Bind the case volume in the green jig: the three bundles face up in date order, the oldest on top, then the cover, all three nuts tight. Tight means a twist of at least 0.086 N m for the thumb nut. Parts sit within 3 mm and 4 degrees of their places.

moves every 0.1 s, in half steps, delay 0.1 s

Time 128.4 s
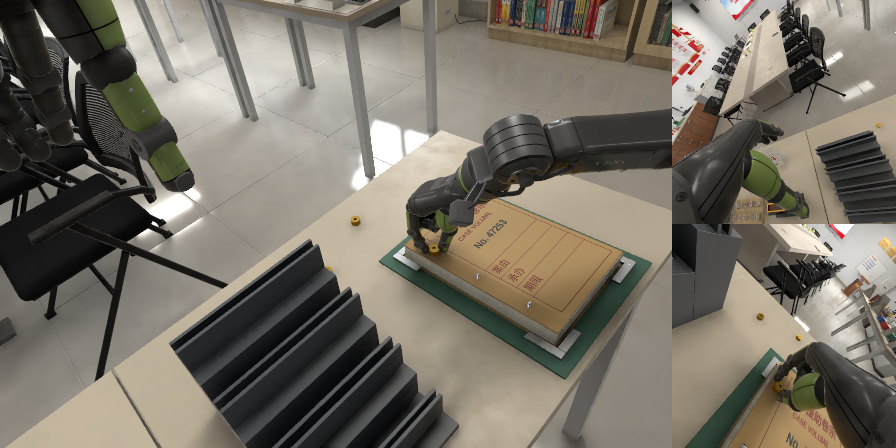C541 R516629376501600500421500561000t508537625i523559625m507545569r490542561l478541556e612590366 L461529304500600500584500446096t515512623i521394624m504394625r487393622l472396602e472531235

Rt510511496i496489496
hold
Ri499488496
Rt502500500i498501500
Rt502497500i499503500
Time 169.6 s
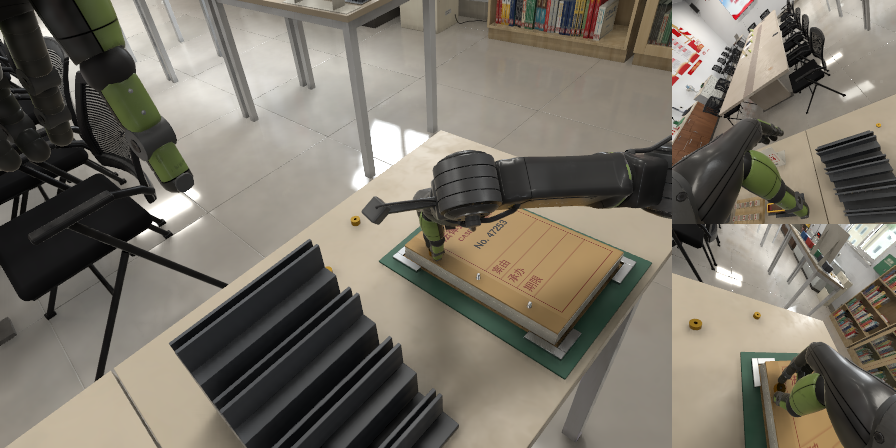C541 R516630376500600500489500599004t512533625i516559626m507545563r489543556l478542551e592601363 L461529304500600500584500446096t515512623i521394624m504394625r487393622l472396602e473531235

R499498498500502500500
R501498497500500500500t505508498i501493498
Rt501500500i500499500
Rt500498500i500502500
Rt500496500i499504500
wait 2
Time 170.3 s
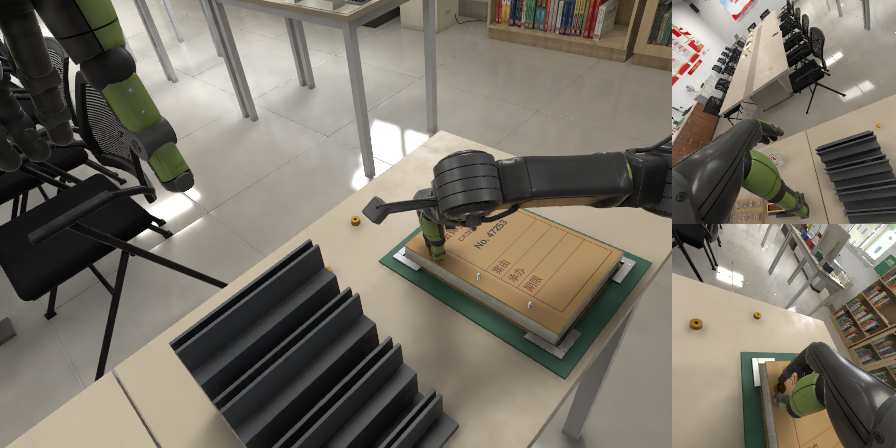C541 R516629376500600500489500599008t512530625i516562626m507545563r489543556l478542551e592600363 L461529304500600500584500446096t515512623i521394624m504394625r487393622l472396602e472531235

Ri500502500
Rt501498500
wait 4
Rt500501500
Ri499501500
hold
hold
Ri500501500
Rt499500500
hold
Rt499501500i500499500
R499496498
hold
R501496497t500501500m500500502r500499502l500499501e502492504
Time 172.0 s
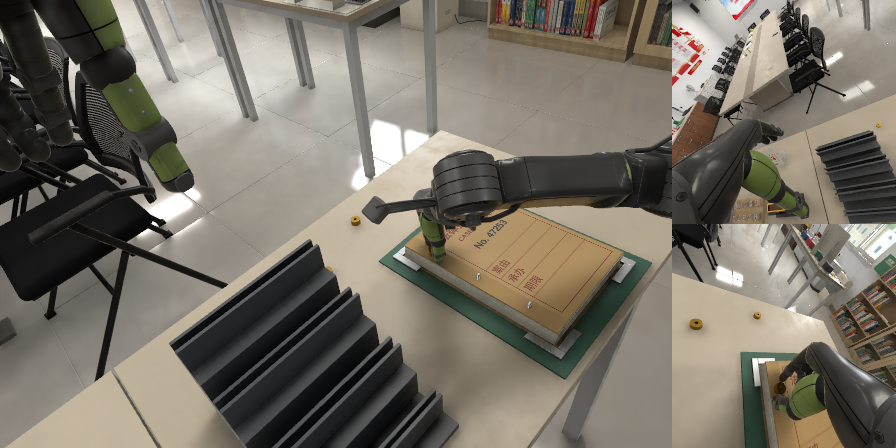C541 R516629376500600500489500599010t512529625i515564626m507545563r489543556l478542551e592600363 L461529304500600500584500446096t515512623i521394624m504394625r487393622l472396602e472531235

Rt502501500i500499500m500498504r500498503l500499504
Rt502502500m500499507r501497505l500499503
Rt502502500m500500504r500499506l501499505
Rm500500503l500500503
Rm500500502r500500504l500500503
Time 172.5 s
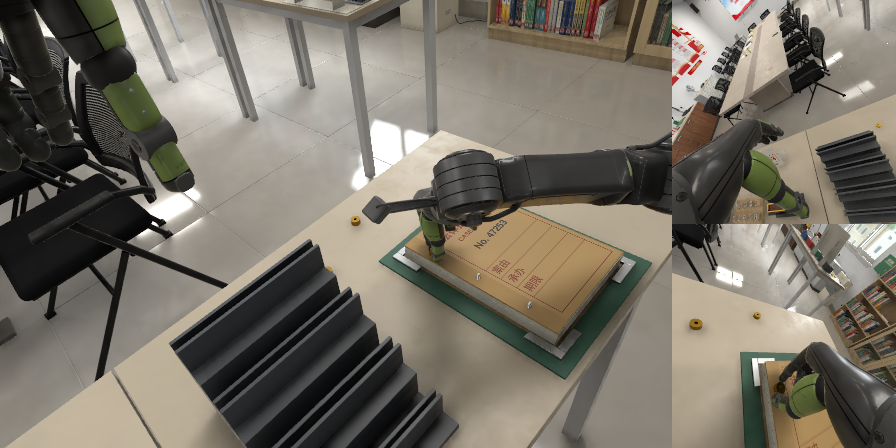C541 R516629376500600500489500599007t514531625i515563626m507544569r490541563l478540556e592599364 L461529304500600500584500446096t515512623i521394624m504394625r487393622l472396602e472531235

R499496498500490500500r500500502l500500502
R500496500500470500500t501500500m500500502r500500502
R503498501500456500500m500500502r500500501l501499502
R503498501500452500500t501501499m500500502l501499501
R502496499500452500500m499500502
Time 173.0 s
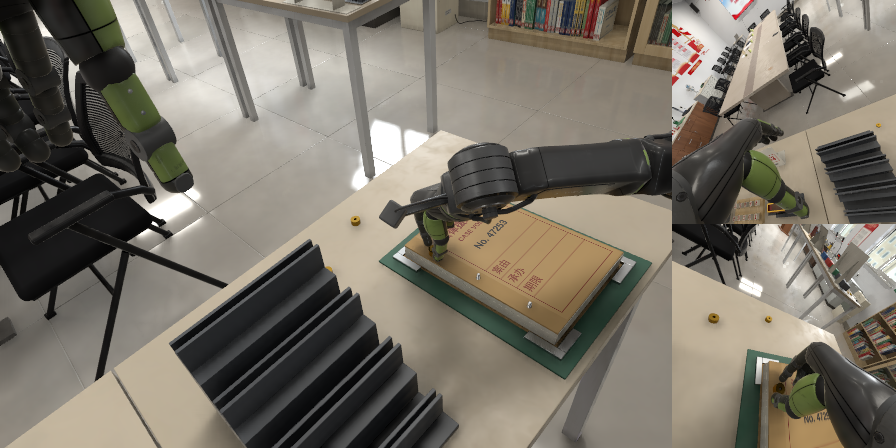C541 R516629376501600500462500593008t515530625i515563626m507543572r490540566l479539559e600596365 L461529304500600500584500446096t515512623i521394624m504394625r487393622l472396602e472531235

R500496500501450502500
R499496498501450502500t500502499
R500496500500452500500
R500496500500452500500
R501496502501462502500t498503500
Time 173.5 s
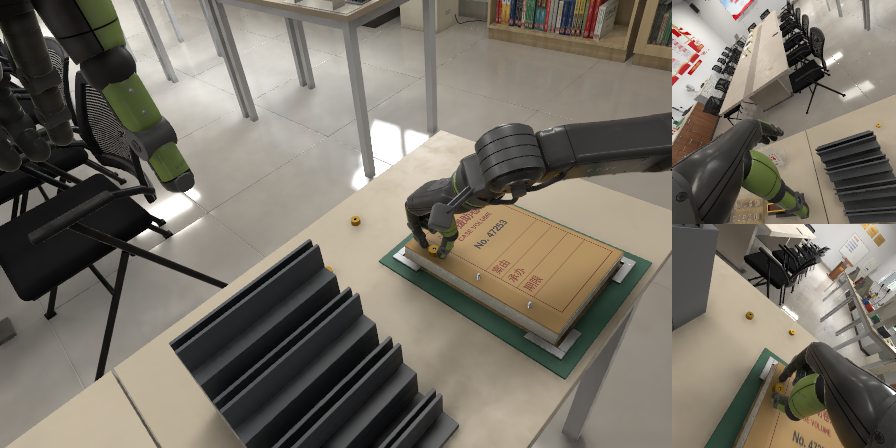C541 R516629376501600501426500567008t517529624i515563626m506543573r490540566l479539559e610589366 L461529304500600500584500446096t515512623i521394624m504394625r487393622l472396602e472531235

R501496502501482502500
Rt498504500
Rt499505499
Rt499505499
R502498499
hold
R500498500500500500500t500505499
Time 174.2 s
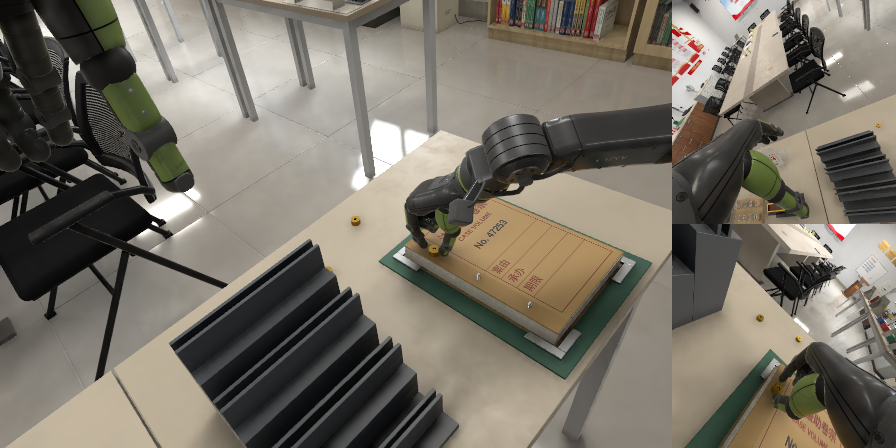C541 R516629377500600501421500561008t514530625i515563626m506543573r490540566l479539559e612588366 L461529304500600500584500446096t515512623i521394624m504394625r487393622l472396602e472531235

hold
Rt500505498
Rt500506498
Rt500503499i500494500m500500501
Rt501501500i501494500
R501496497i501493500
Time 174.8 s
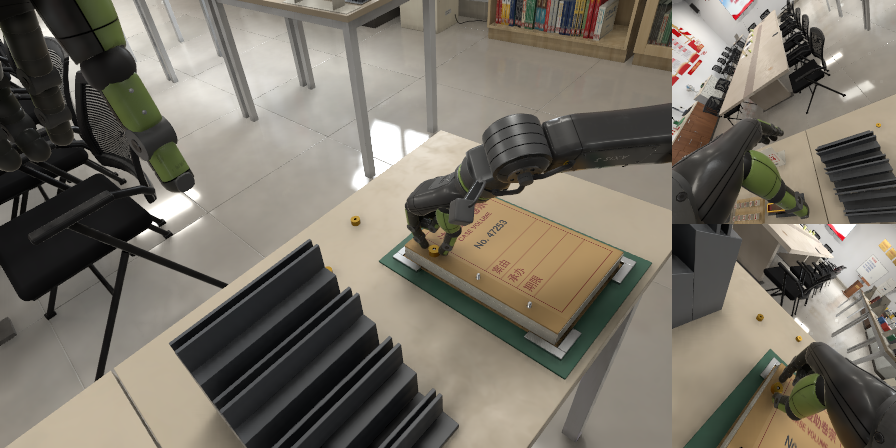C541 R516629377500600501420500561006t515530624i516559626m506543574r490540566l479539559e612588366 L461529304500600500584500446096t515512623i521394624m504394625r487393622l472396602e472531235

Ri500497499
R501500497t501507498i501493497m500500499
Rt501512497i502489496m500500497r500500497l500500498
R500502496t501515496i502486495
R500502496t501514496m500500497r500500497l501500497
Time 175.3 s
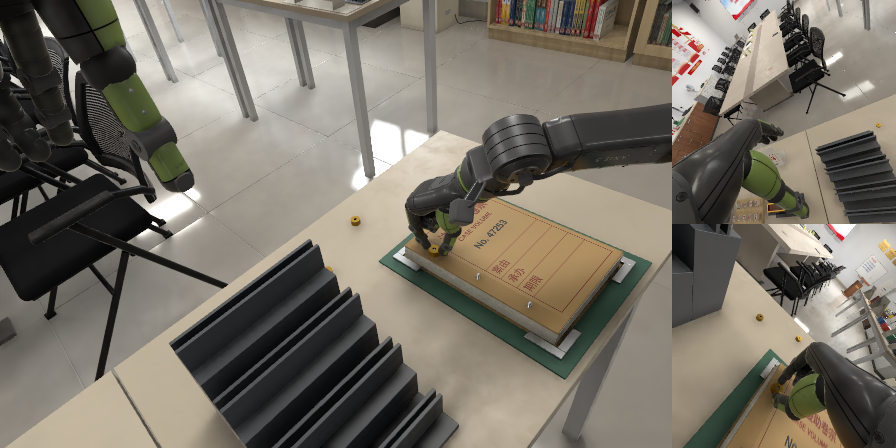C541 R516629377500600501421499561005t515530624i516557626m506543572r490540564l479539558e612588366 L461529304500600500584500446096t515512623i521394624m504394625r487393622l472396602e472531235

Rm500500497r500500497
R501502497m500500497l501501498
Rm500500497r500500497l500500498
R501502497
Rm500500497r500501497l500500498
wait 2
Rm500500497r500501498l500501498
hold
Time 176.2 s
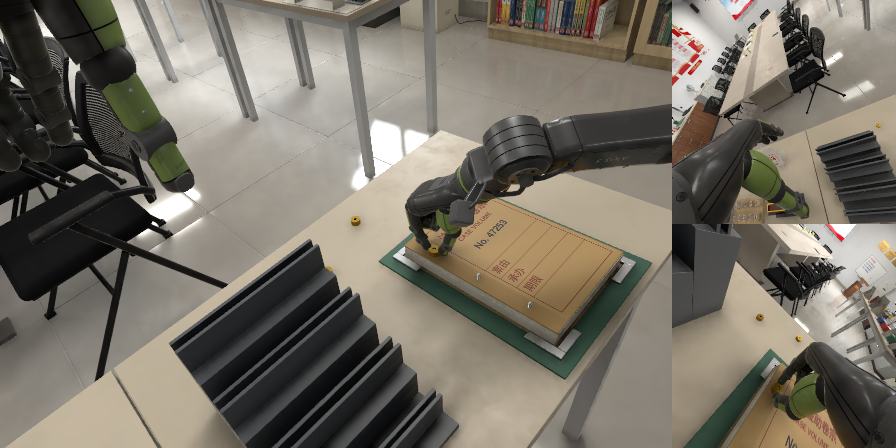C541 R516630377500600501420499561004t514531624i516557625m506544566r490541558l479540553e612588366 L461529304500600500584500446096t515512623i521394624m504394625r487393622l472396602e472531235

hold
Rm500501499r499501499l500501499
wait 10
R501500497500504500500
R501500497500514500500
R500502496500520500500
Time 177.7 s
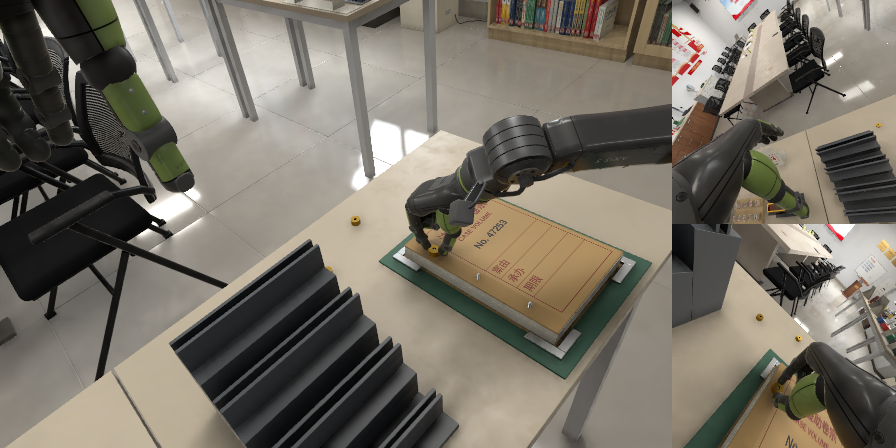C541 R516630377500600501422499562005t515531624i516557625m506545563r490542556l478541551e612588366 L461529304500600500584500446096t515512623i521394624m504394625r487393622l472396602e472531235

R500502496500522500500
R500500496499522498500
R500502496499522498500
R500502496500522500500
R500500496500522500500
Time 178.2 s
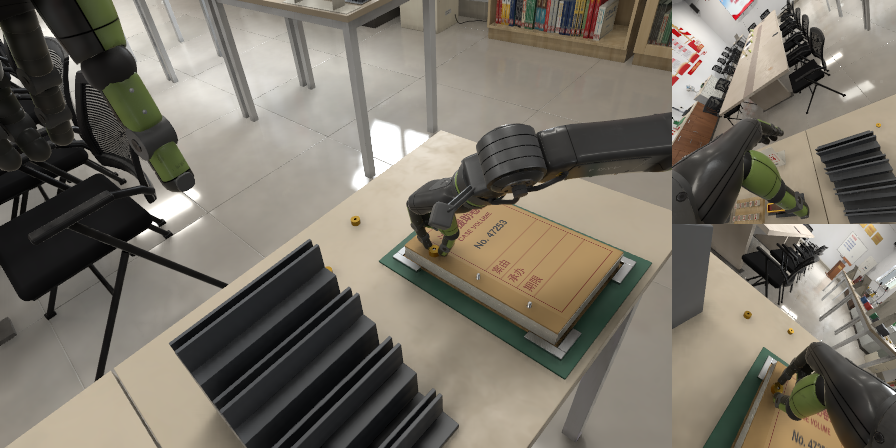C541 R516630377500600501436500577005t513531624i516557625m506545563r490542556l478541551e608591366 L461529304500600500584500446096t515512623i521394624m504394625r487393622l472396602e472531235

R500500496500522500500
R500502496500522500500t505513497
R500502496500522500500
R500500496499522498500t507513497i502488496
R501500497499522498500
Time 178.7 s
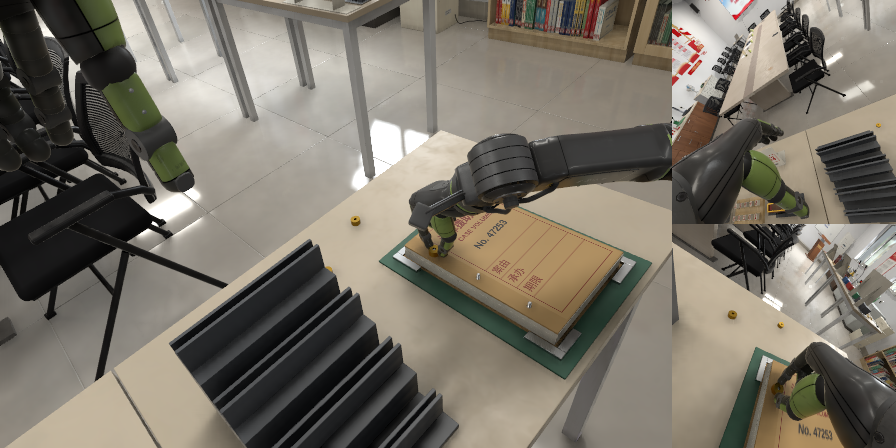C541 R516630377500600501453499588004t511531624i516557625m506545563r490542556l478541551e603594366 L461529304500600500584500446096t515512623i521394624m504394625r487393622l472396602e472531235

R498502496500522500500
R500502496500524500500
R500500496500520500500t509513497
R501502497500514500500
R500502496500510500500
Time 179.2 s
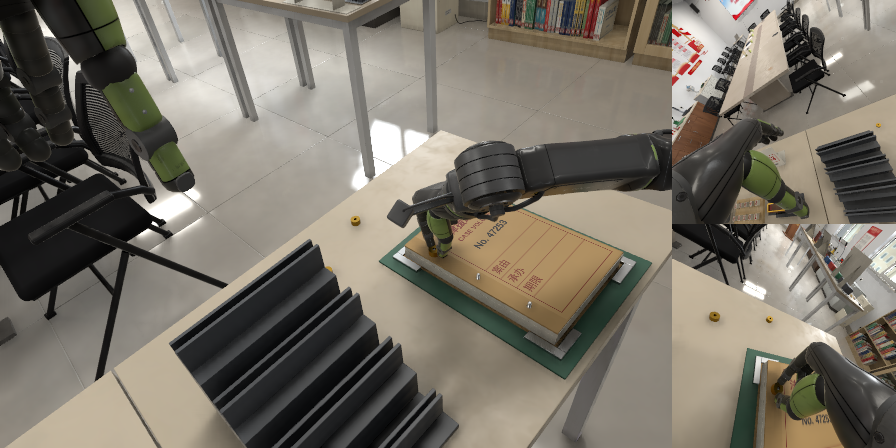C541 R517630377500600501470499595004t511531624i516556625m506545563r490542556l478541551e599596365 L461529304500600500584500446096t515512623i521394624m504394625r487393622l472396602e472531235

R500500496500508500500t510514496
R501500497500508500500
R501502497499508498500
R501502497499508498500
R498500496500508500500t511513496i501489496
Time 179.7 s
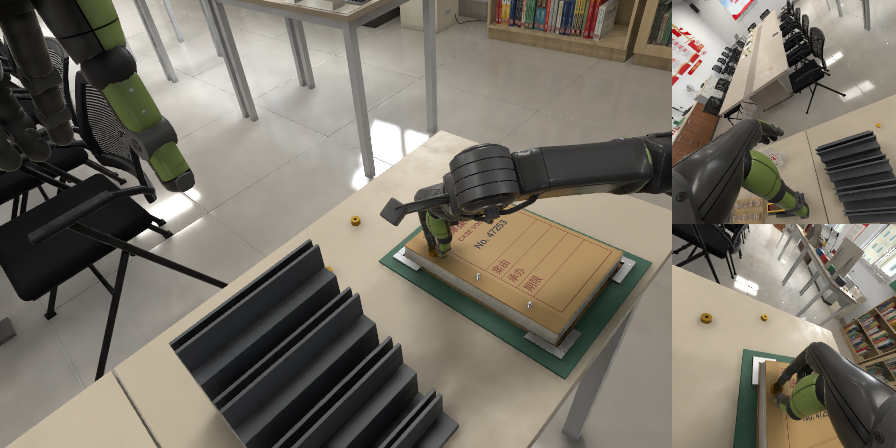C541 R517630377500600500476500597004t511531624i516556625m506545563r490542556l478541551e597597365 L461529304500600500584500446096t515512623i521394624m504394625r487393622l472396602e472531235

R500500496500508500500
R501498497500498500500
R499498498500494500500
hold
hold
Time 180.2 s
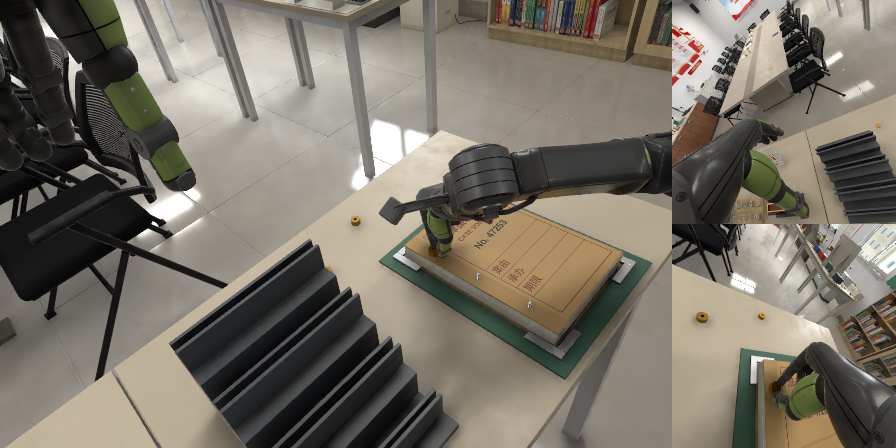C541 R518630377501600501477500597003t514532624i516555625m506545563r490542556l478541551e598596365 L462529304500600500584500446096t515512623i521394624m504394625r487393622l472396602e472531235

hold
Rt504507498i501495498
Rt501500500i500499500
Rt500498500i500502500
Rt501498500i500503500
hold
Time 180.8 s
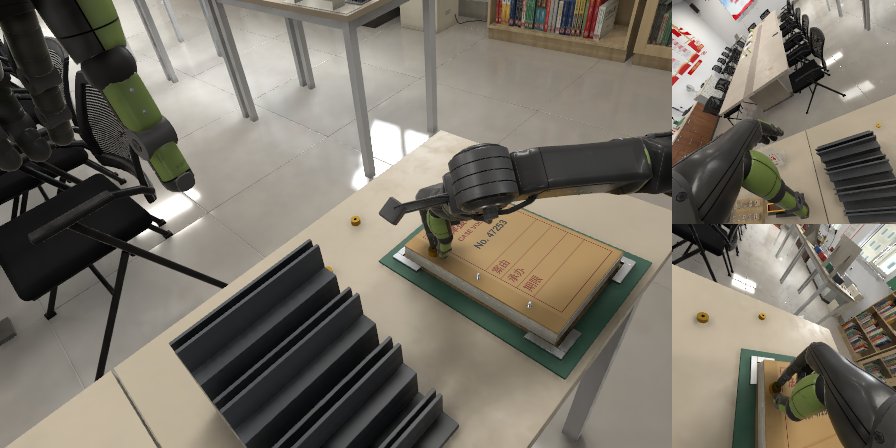C541 R517630377501600501477499597006t513529624i516557625m506545563r490542556l478541551e597596365 L461529304500600500584500446096t515512623i521394624m504394625r487393622l472396602e472531235

Ri500501500
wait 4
Rt500501500i499500500
hold
Rt500502500
hold
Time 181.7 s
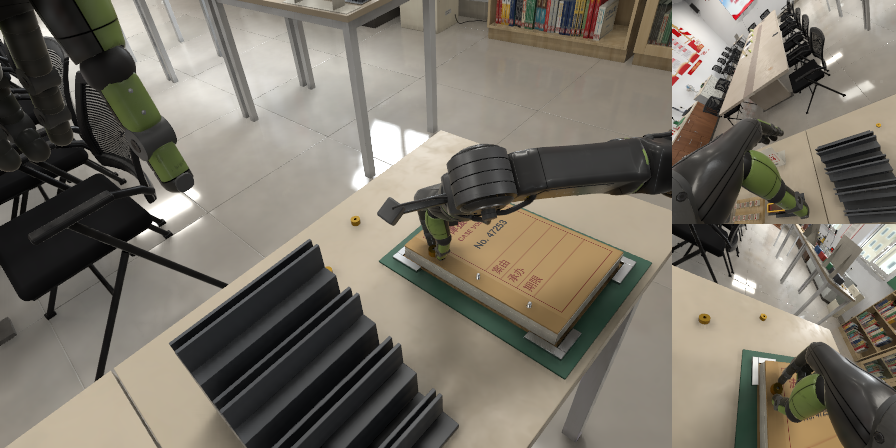C541 R517630377500600501477500597008t514528624i516558625m506545563r490542556l478541551e597596365 L461529304500600500584500446096t515512623i521394624m504394625r487393622l472396602e472531235

Rt501502499
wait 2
R501496497t501497500i499508500m500498503r500500503l500500502
Rt501496500i498510499m500498504r500499504l500499503e502490504
R498494496500494500500t501495501i499510500m500499507r501497504l501498506
R498496496500488500500t500500501i500503500m500500506r500499505e512482508
R498496496500478500500m500500503r500500504l500500503
R498496494500472500500t500503500m500500502r500500504l500500502
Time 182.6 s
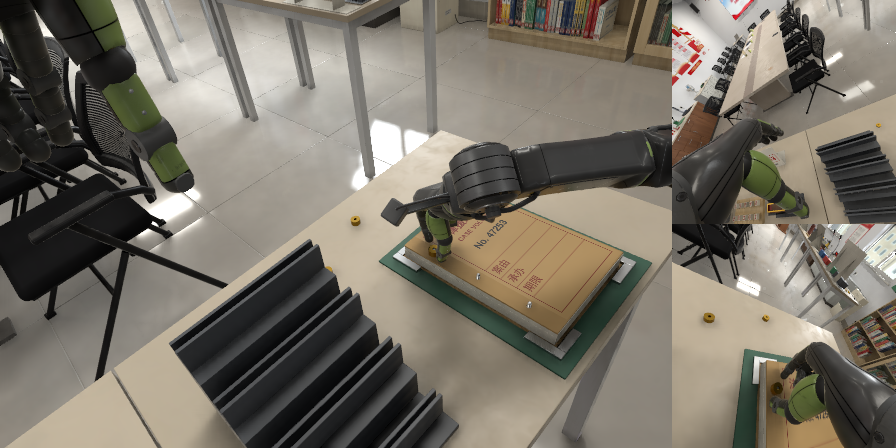C541 R517630377500600500471500596016t515525625i515568625m506543570r490540562l479539557e598594366 L461529304500600500584500446096t515512623i521394624m504394625r487393622l472396602e472531235

R498496494500470500500m500500502r500500502l500500502
R500498494500470500500r500500502
R500498494500476500500m500500502
R500498496500484500500m500501502r500500501l500500501
R499498498498492501500
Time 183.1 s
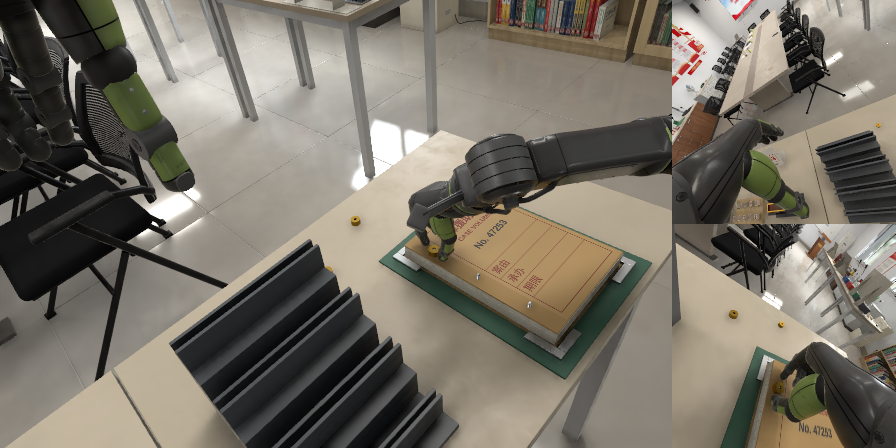C541 R516629376501600501447500585013t515527624i515567625m506543573r490541566l478540559e605590367 L461529304500600500584500446096t515512623i521394624m504394625r487393622l472396602e472531235

R499496498
hold
hold
Rt500505500i500496500
hold
Ri500496500
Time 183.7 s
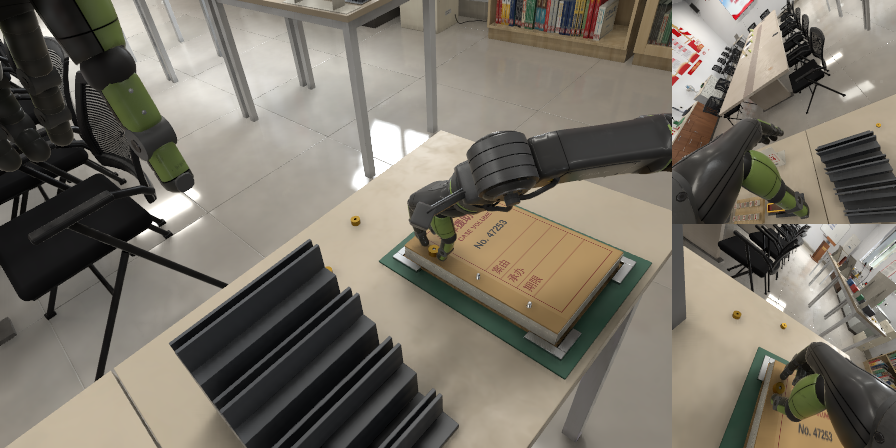C541 R516629376500600500446500584009t515530624i515565625m506543574r490541566l478539560e605590367 L461529304500600500584500446096t515512623i521394624m504394625r487393622l472396602e472531235

Rt499504500i500496500
Rt499500500i500496500
Ri500496500
Rt500501500i500499500
Rt501512497i502491497m500500499r500500499l501500499
R501498497t502523492i503481492m500500497r500500497l501500497
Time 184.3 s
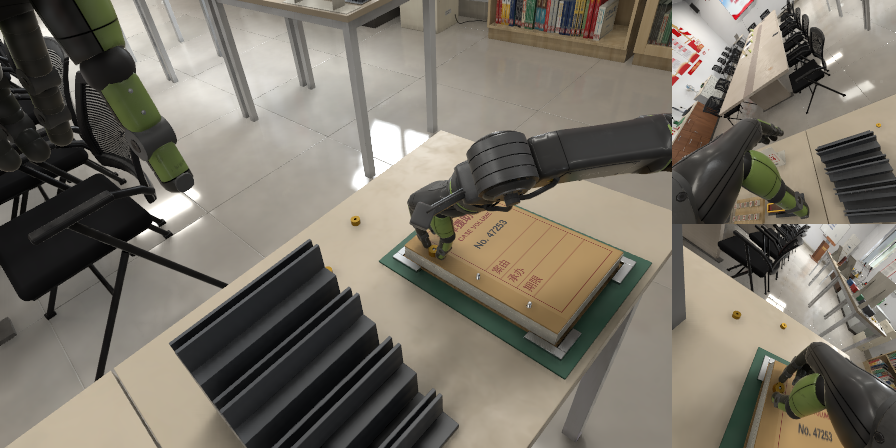C541 R516629376500600500446500584005t515532625i516560625m506544574r490541566l478539559e605590367 L461529304500600500584500446096t515512623i521394624m504394625r487393622l472396602e472531235

Rt503530488i505474488
Rt503528488m500500497r500500497
Rm500500497r500500497l500500498
Rm500500497l500500498
Rt502521491i504482491m500500497r500500497l500501498
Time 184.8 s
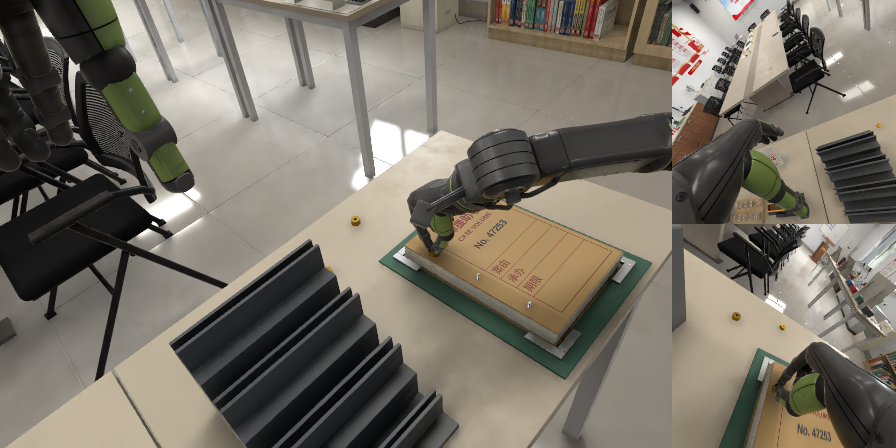C541 R516628376500600500447500585000t516539623i517554623m507544569r490540561l479540555e605590367 L461529304500600500584500446096t515512623i521394624m504394625r487393622l472396602e472531235

Ri504481491m500500497r500501497l501501498
hold
Rt502521490m500500497r500501497l500501498
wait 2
R504506498502504499500m500501498r500501499l500501498
R504506498502506499500
